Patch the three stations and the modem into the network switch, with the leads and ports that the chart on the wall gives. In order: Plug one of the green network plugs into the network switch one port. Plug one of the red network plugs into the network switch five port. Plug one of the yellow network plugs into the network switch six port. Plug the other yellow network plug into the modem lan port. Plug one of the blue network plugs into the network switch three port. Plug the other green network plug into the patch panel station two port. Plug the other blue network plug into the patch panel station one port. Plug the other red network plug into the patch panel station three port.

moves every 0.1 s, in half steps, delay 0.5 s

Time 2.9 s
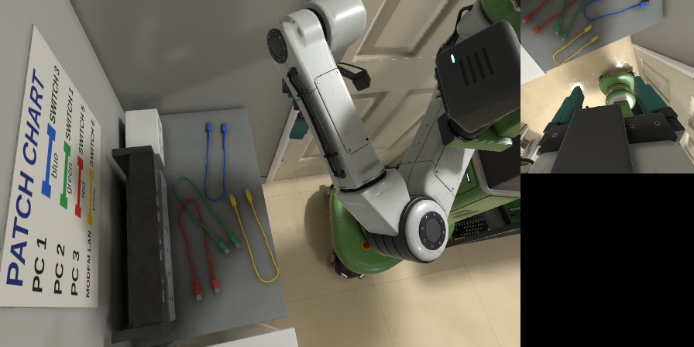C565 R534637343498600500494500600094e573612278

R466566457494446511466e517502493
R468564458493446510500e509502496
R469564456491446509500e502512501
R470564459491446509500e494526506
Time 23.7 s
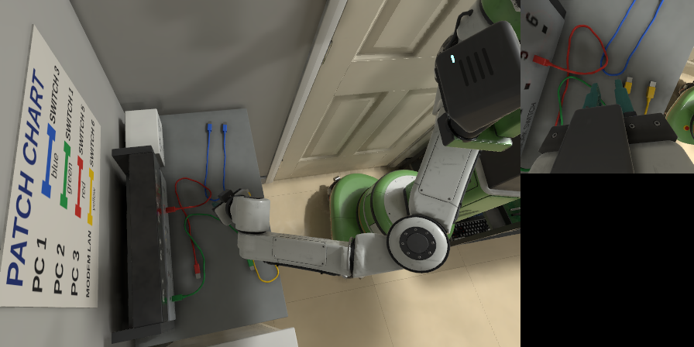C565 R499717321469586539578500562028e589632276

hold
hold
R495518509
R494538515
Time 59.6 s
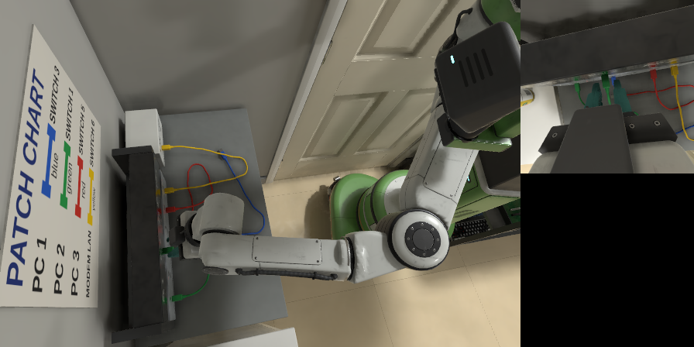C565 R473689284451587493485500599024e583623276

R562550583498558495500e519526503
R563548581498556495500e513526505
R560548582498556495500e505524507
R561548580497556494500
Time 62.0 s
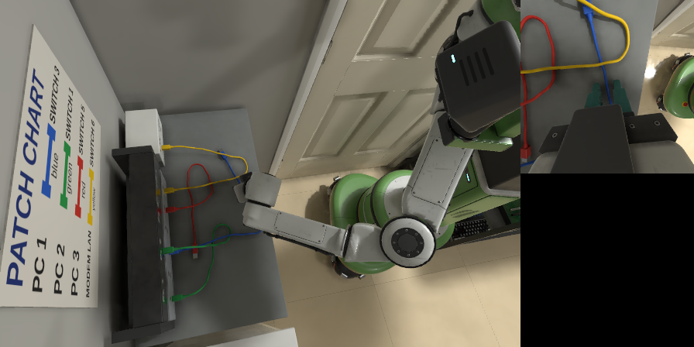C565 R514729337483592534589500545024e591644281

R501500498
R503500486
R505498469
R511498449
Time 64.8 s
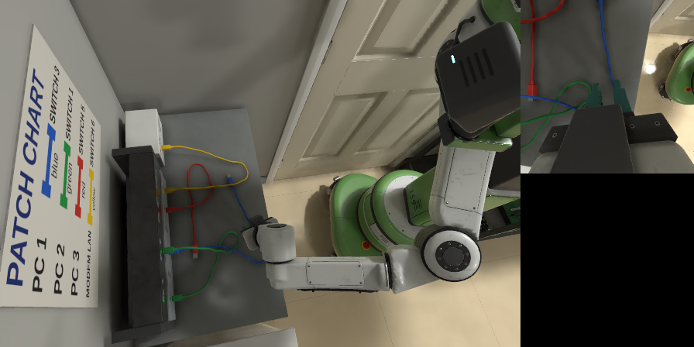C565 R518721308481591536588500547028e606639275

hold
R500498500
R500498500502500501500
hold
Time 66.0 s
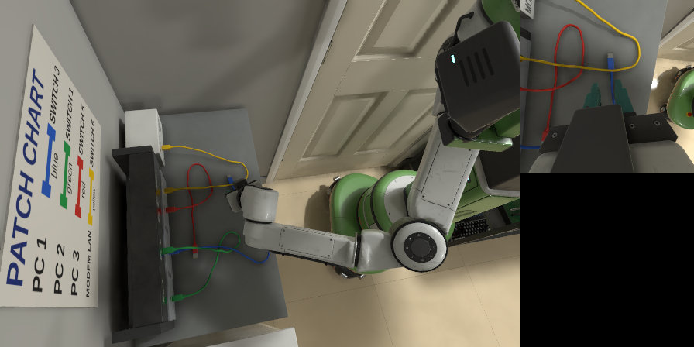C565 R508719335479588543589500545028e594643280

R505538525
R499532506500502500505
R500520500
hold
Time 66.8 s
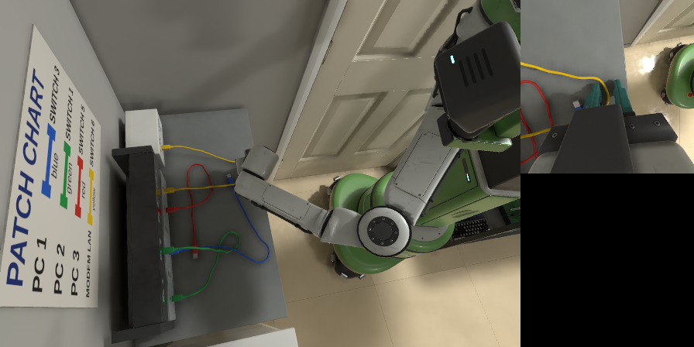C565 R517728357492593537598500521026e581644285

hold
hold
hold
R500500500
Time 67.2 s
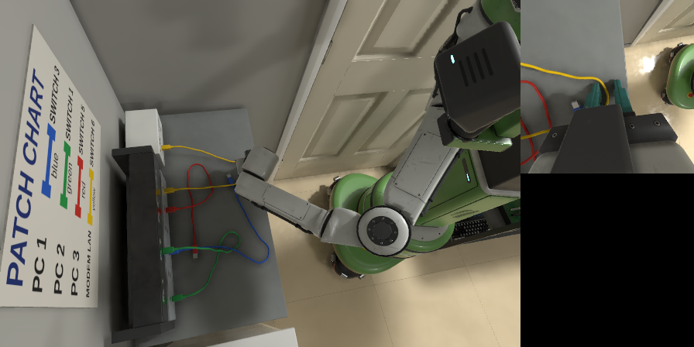C565 R517729357492592537597500522026e581644285

hold
R500498500
R499488502
R498474504500502500500
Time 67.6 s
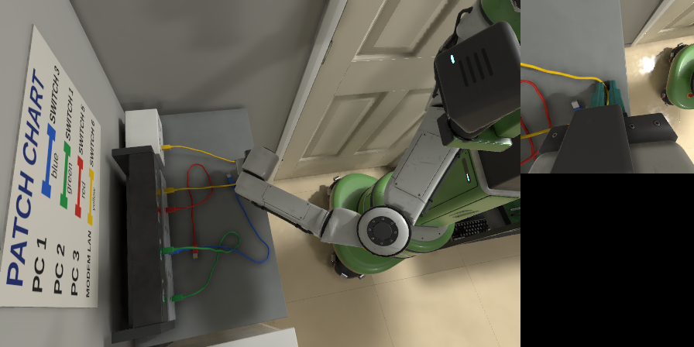C565 R517729357491592537597500522004e581644285

R497462510500504500500
R495460518500506500500
R491470534500508500500
R488486548500512500500
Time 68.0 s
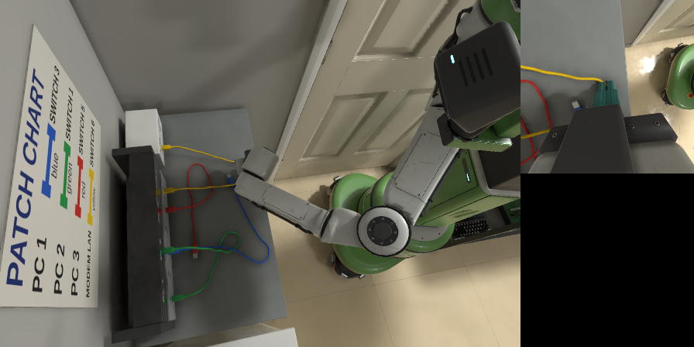C565 R517729357491592537597500522003e581644285

R487500554500516500500
R484510551500516500500e453504534
R485522542500512500500
R487532532500508500500
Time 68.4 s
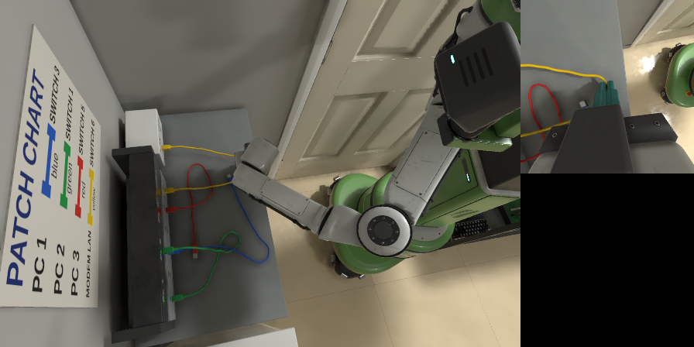C565 R516721359492593537598500519003e579641285

R493534521500506500500
R497528514500504500523
R499516506
R501506503
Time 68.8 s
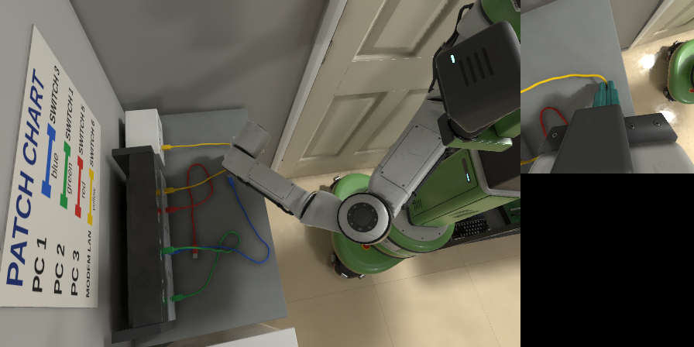C565 R513722370497593538600500509003e570642290

hold
R502500501
hold
hold
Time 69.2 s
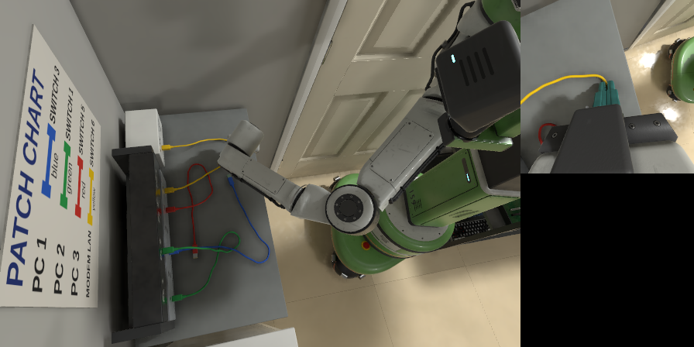C565 R511729374499593538600500505003e566646296

hold
R500496500
R500484500
R500470496
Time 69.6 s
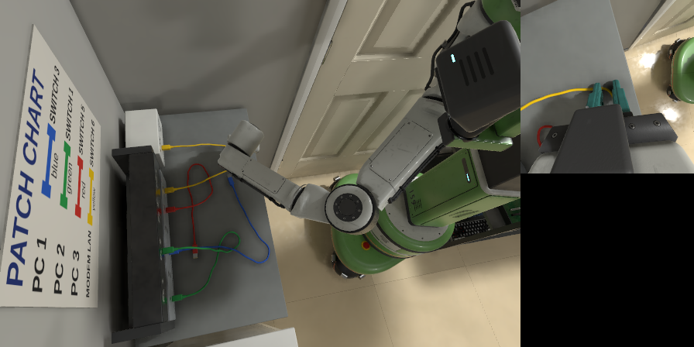C565 R511729374499593538600500505026e566646296

R497460480502494501500
R494458460504488500504
R488470433508478502500e549488458
R484486407512472502500e568498457
R482494390512468502500
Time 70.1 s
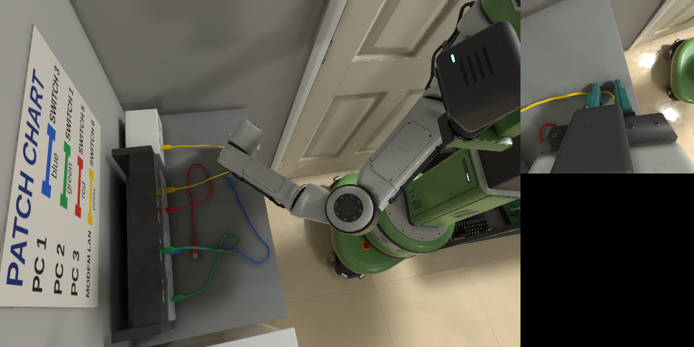C565 R511727374498593538600500505026e566645296

R481496388512468504500
R484496407510472503500
R487496432508478502500
R492496464504488502500
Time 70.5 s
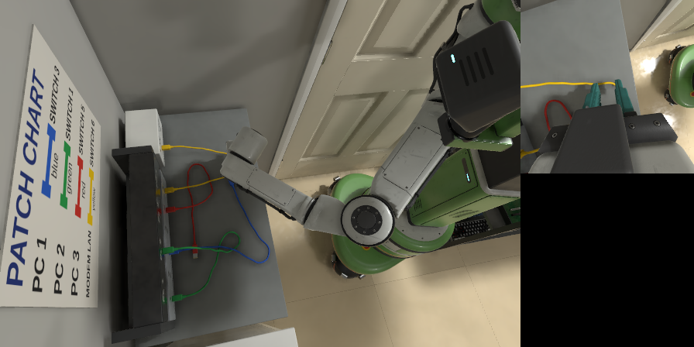C565 R510720363493591541599500516030e572642289

R498498487502496501503
hold
hold
hold
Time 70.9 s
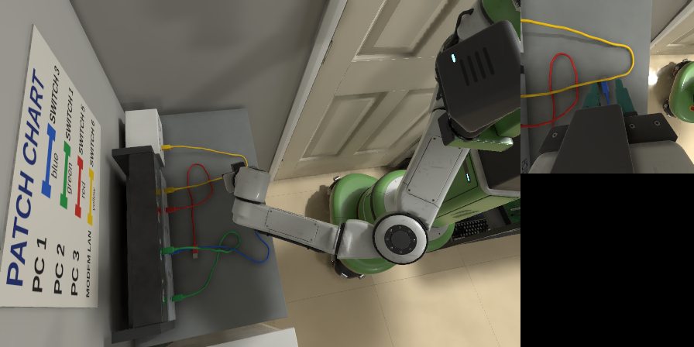C565 R506719342482587546593500537030e587644283

R500500500500500500496
hold
hold
R500520509500502500500e491504504
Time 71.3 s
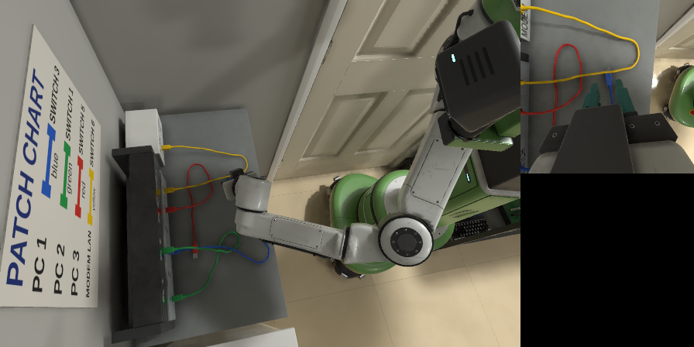C565 R505718339480586546591500541033e591645282

R500540518
R500544518500502500500
R499532511499502502500
R499522506
R500512504500500500471
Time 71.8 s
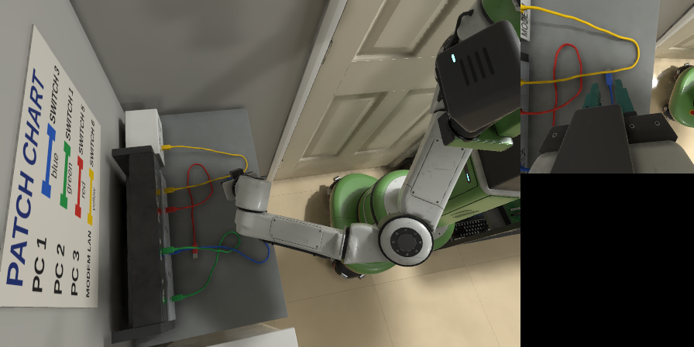C565 R505719339480586546591500540029e590646283

R501506503
hold
hold
hold
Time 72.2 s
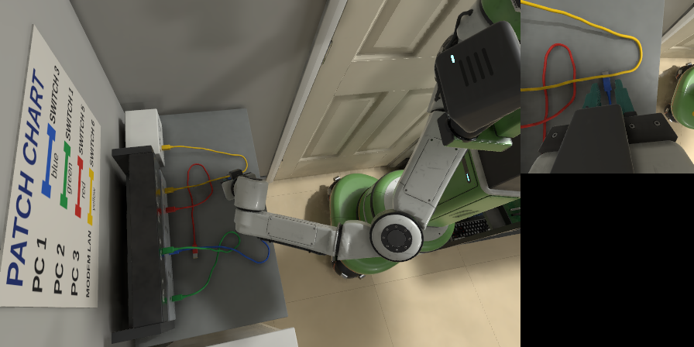C565 R505726342480586547592500539029e589649285

hold
hold
hold
R501498498
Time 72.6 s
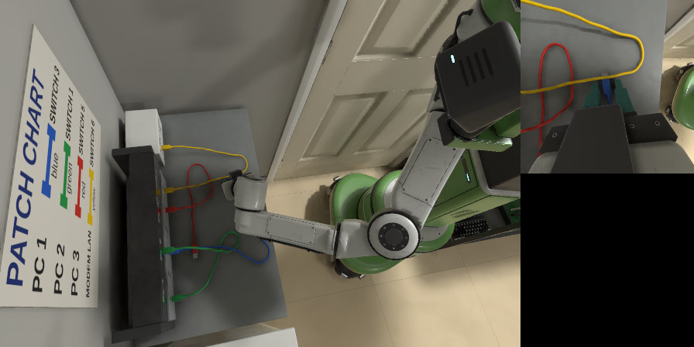C565 R505728343480586547592500539028e588650286

R504498488
R509494480
R511486472
R513476466
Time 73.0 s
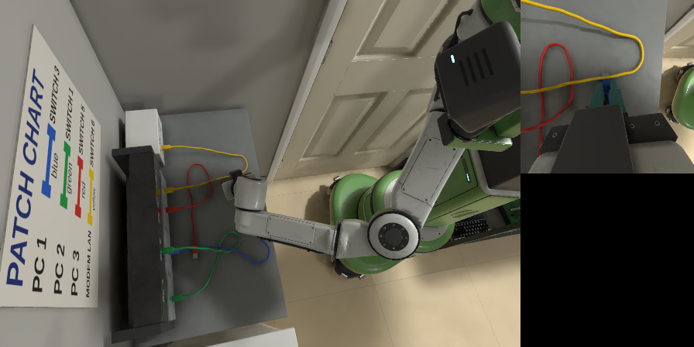C565 R505728343480586547592500539012e588650286

R515462456500494500500
R515450447500484500500e539464469
R511448433500468500500
R505452419498454499500
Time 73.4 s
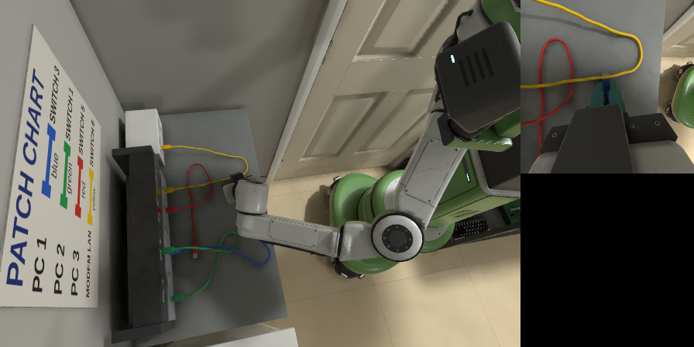C565 R506728340480586547592500539012e590650285

R498454410500446500500
R493450408500446500500e544464476
R485448406500446500500e530458478
R475446403500446500500e515456481
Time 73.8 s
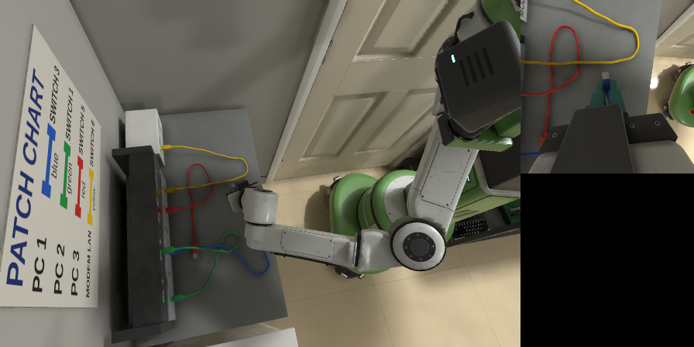C565 R509719330476586545588500547012e597645280

R467444401500446500500
R459448399498446499500
R452456399500446500500
R446466398500448500500e463468494
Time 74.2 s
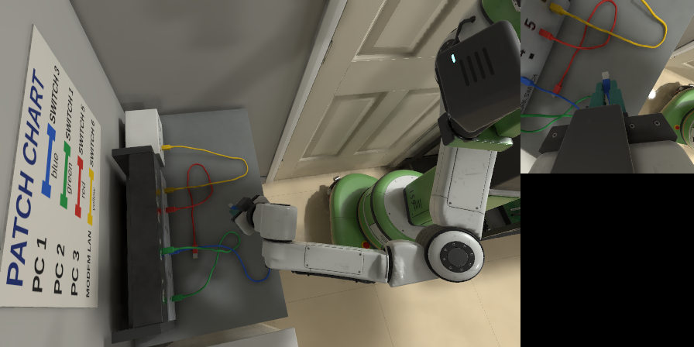C565 R508709311462586532564500577012e608638275

R439476397498448499500e446470499
R435482402498450499500e436476505
R438486417499458502500e436484509
R444490436499468502500
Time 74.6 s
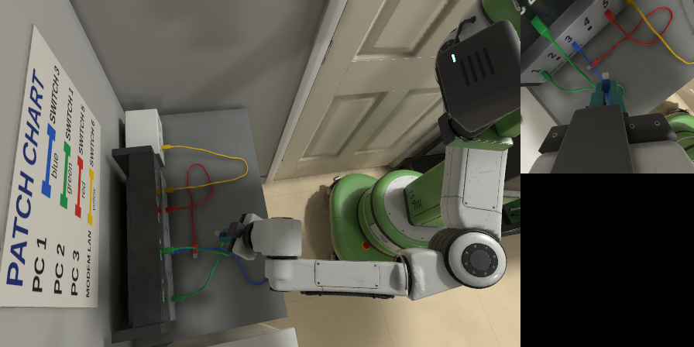C565 R500698290452587515530500596012e609630271

R457494461497482501500
R471500482498492499500
R485500494
R493500501
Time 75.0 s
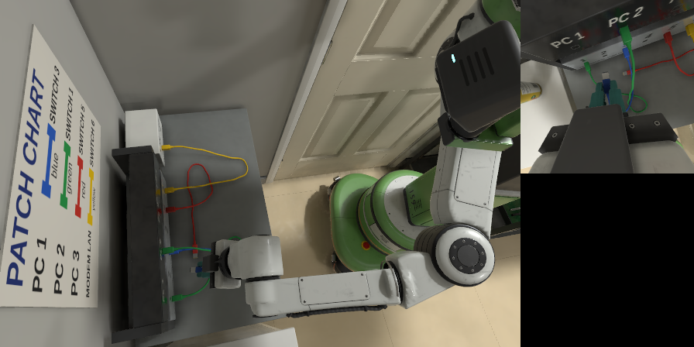C565 R487693268451587497493499600012e598624271

hold
hold
hold
hold
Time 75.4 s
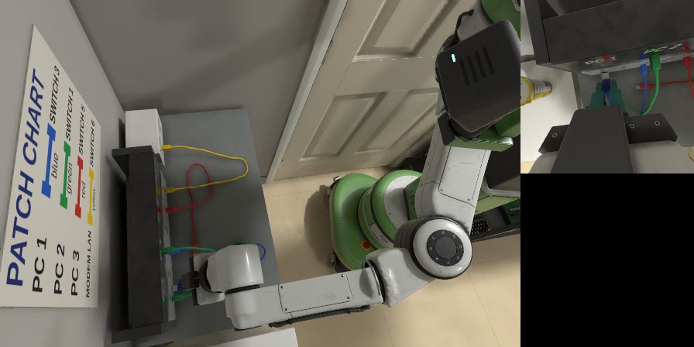C565 R479692261451587491481500598012e588623274

R496502498
R490502497
R488502496
R490500497
R488498498
R484498496
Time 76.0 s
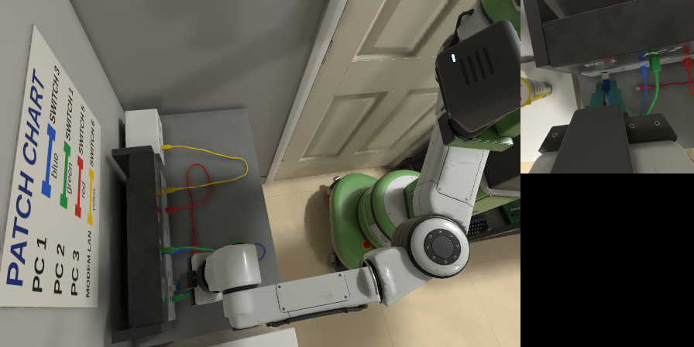C565 R478692261451587491481500598012e587623274

R481500497
R480500496
R481502497
R481502497
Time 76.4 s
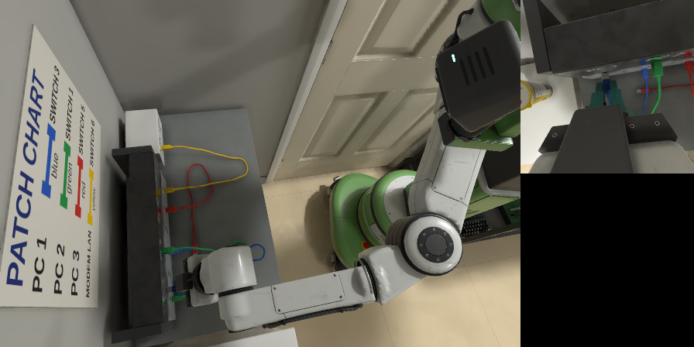C565 R476693260451587491481500598012e585624275

R494502499
R500500500
hold
R500500500
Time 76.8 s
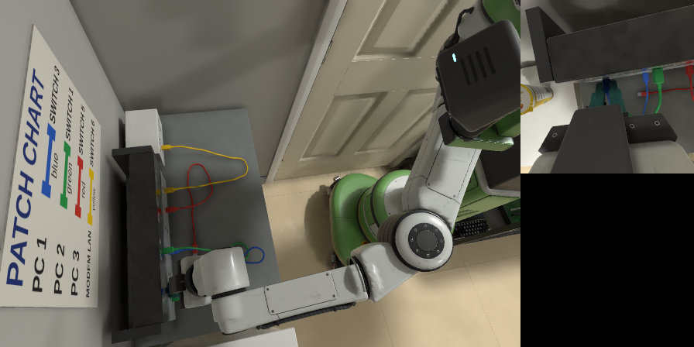C565 R473693260452587491481500598012e581624277

hold
hold
R500500500500500500515
R500500500500500500512
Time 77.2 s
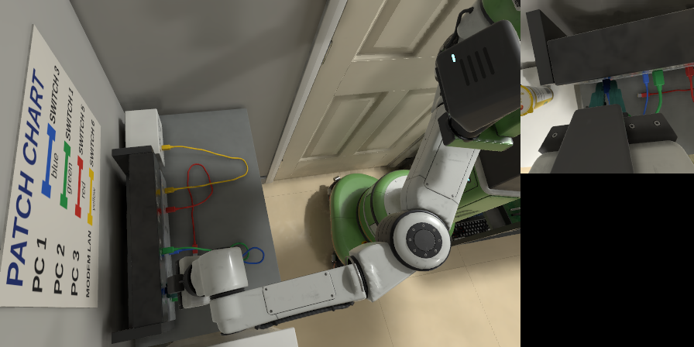C565 R473693260451587491481500598012e581624277

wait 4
R506492501
R512476502e516482488
R526460511499492502500e530464478
R543450525500478500500
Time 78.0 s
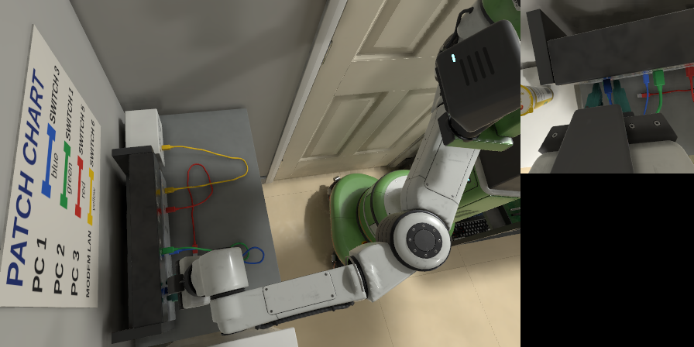C565 R473693259451587491481500598024e581624277

R557450542500462500503e550456475
R563458552500450500500e543474482
R557470555502444501500e523504494
R544484553500440500500e498512504
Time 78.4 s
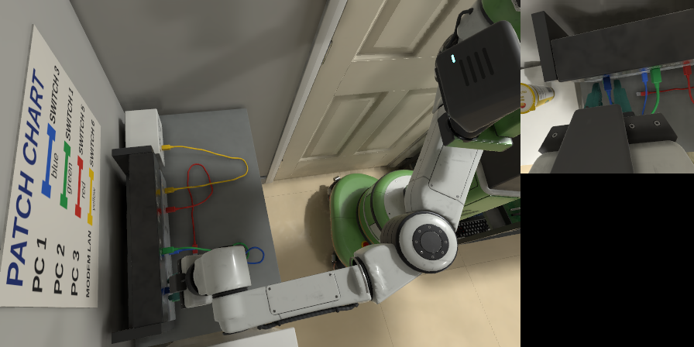C565 R474690260451587490480500598024e583623276

R530506550501440498500e469514511
R516526551501440498500e447520519
R504544548500440500500e432530529
R494552545498442499500
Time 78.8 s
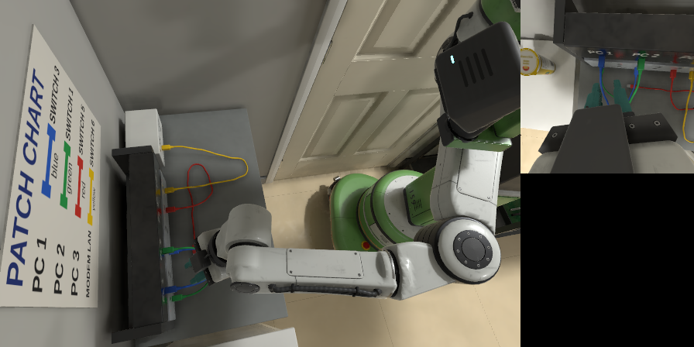C565 R487679270457586474449500586027e593615270

R489566542501444498500
R481580540500446500500
R471594537500448500500e417558571
R458604536500450500500e408556587
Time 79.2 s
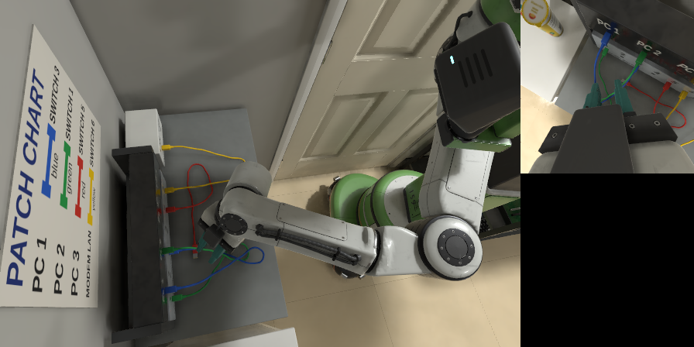C565 R492683280469587460420499560027e588618272

R455600533500456500500e414550593
R464582526500464500500
R475552516499478502500
R489524508499490502500
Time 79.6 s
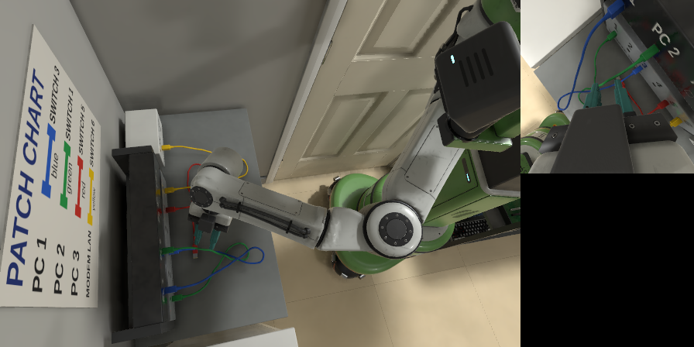C565 R487701289490587451402500519027e568631286

R497504501
hold
hold
R501518489500502500500
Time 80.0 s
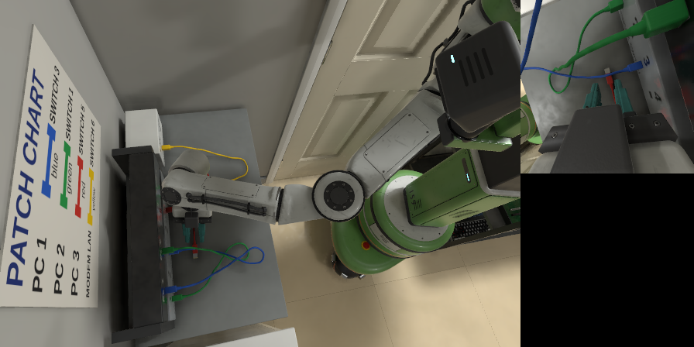C565 R480718294504586450400500492027e553639303

R501538480
R501542480500502500500
R501532485
R503522490
R502514496500500500472
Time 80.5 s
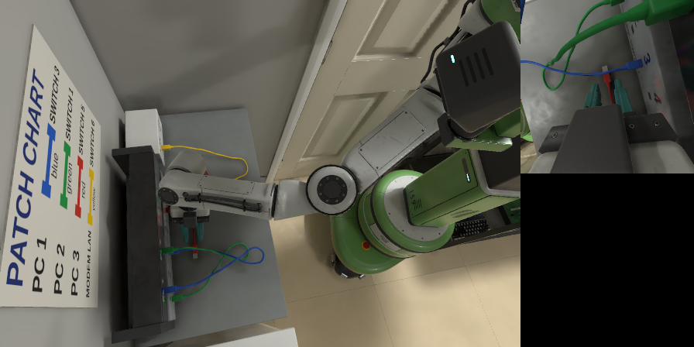C565 R480719295504586450400500491027e553639304

hold
R500500500
hold
hold
